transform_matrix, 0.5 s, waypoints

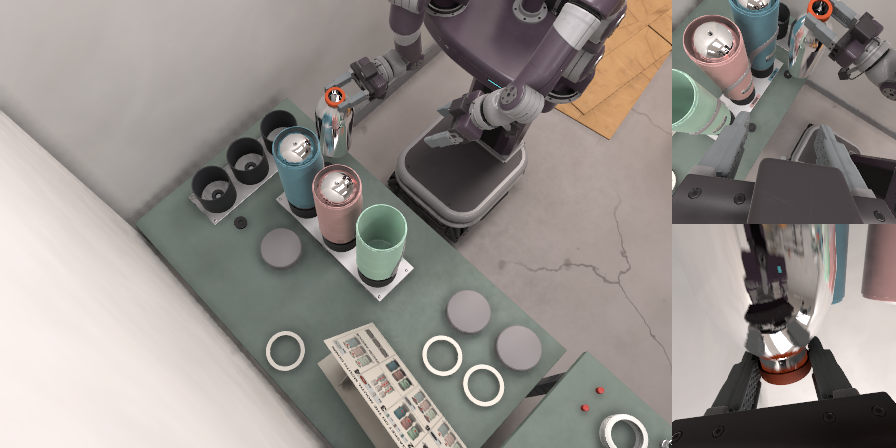R 483 -176 383, 98 -20 -1, 20 98 -9, 50. L 425 94 494, 23 -57 -79, -93 -38 0, 72. Base. Camera 996 411 1574, -22 -27 -94, -71 70 -4
right matrix: -0.031 0.201 0.979 0.483 -0.089 0.975 -0.202 -0.176 -0.996 -0.093 -0.012 0.383; gripper: 0.050
left matrix: 0.295 -0.927 0.233 0.425 -0.730 -0.376 -0.570 0.094 0.616 -0.002 -0.788 0.494; gripper: 0.072
base: 0.000 0.000 0.000

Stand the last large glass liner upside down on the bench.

right matrix: -0.077 0.191 0.979 0.483 -0.326 0.923 -0.206 -0.164 -0.942 -0.335 -0.008 0.374; gripper: 0.040
left matrix: 0.295 -0.927 0.233 0.425 -0.730 -0.376 -0.571 0.095 0.616 -0.002 -0.788 0.494
